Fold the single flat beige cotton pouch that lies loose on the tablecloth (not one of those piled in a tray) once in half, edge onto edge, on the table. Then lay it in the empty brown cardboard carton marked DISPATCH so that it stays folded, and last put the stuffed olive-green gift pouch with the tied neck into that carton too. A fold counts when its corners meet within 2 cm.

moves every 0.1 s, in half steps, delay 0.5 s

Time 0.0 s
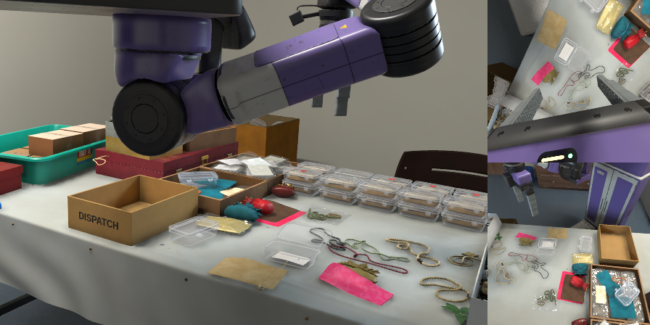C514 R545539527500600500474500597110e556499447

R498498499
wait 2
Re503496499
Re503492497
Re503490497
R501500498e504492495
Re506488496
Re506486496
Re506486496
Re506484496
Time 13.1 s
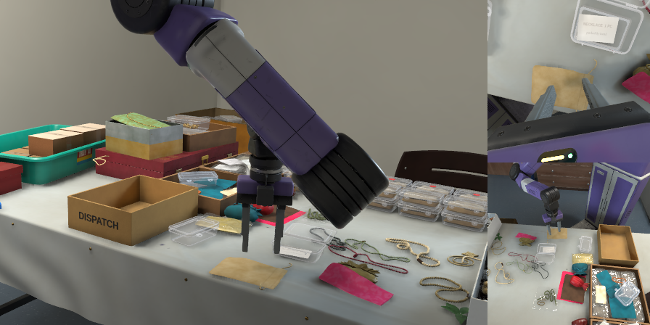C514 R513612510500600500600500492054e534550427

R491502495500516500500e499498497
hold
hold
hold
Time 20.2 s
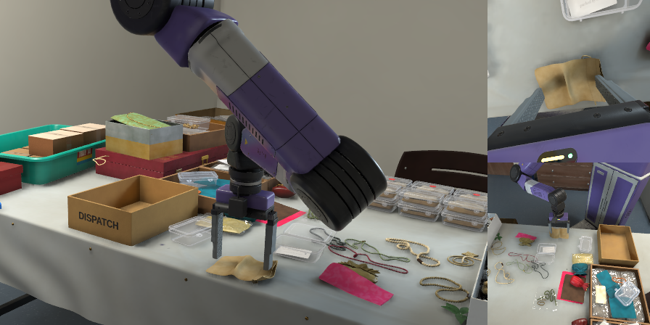C514 R505619508500600500591500460103e534551428

R503504497
R503504497500502500496
R505504498
R506504496500500500493
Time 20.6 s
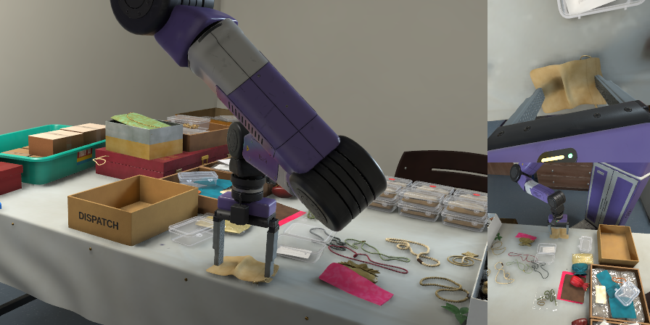C514 R505621508500600500592500460098e534551428

R508504497
R508504497500500500492
R508504495
R508504495500500500492
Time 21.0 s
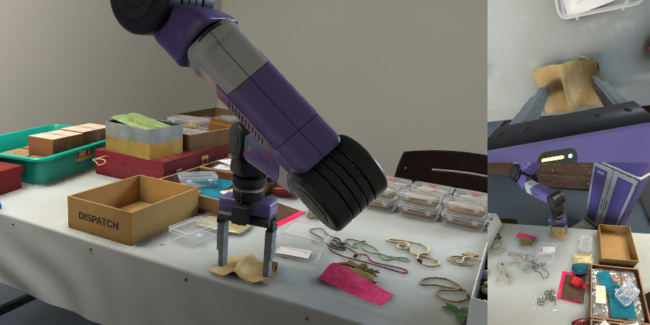C514 R506621508500600500591500459088e534550427

R511504494
R508504495500500500492
R510504495
R510504495500500500490
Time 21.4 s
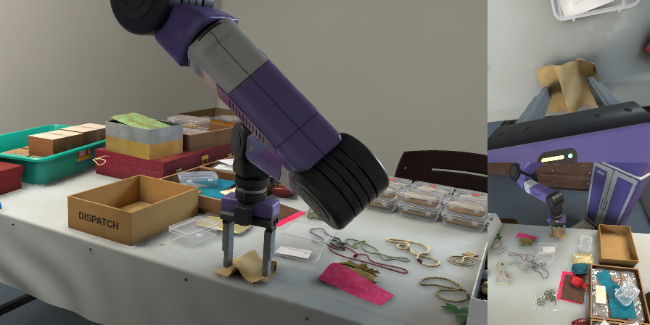C514 R507621507500600500591500459074e534549426

R511504494500500500490
R510504495500500500490
R513504494498502499490
R511504494500500500490
